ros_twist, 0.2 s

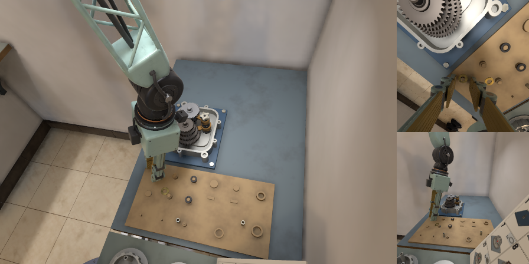R 476 -244 36, -16 20 -97, -79 -61 0, 36. Camera 213 -510 733, 50 20 -84, 23 -97 -10

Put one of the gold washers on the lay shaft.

twist: {linear: {x: -0.001, y: 0.000, z: -0.004}, angular: {x: 0.00, y: 0.00, z: 0.00}}
gripper: {position: 0.025}
